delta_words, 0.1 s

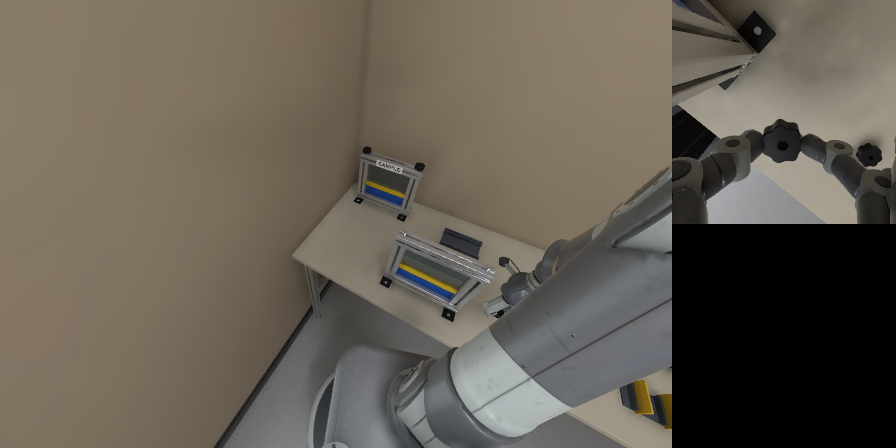R 501 692 250, 0 100 0, 98 0 19, 31, tips 0 -29 175, 30 107 171, 0 25 177, -30 105 172. Base. Camera 821, 0 76 65, 100 0 0

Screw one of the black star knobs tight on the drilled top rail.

R right 5 up 49 near 4 tipnear 1 ccw 1 close 15t500521493i500502499m500470487r500503498 B500500500
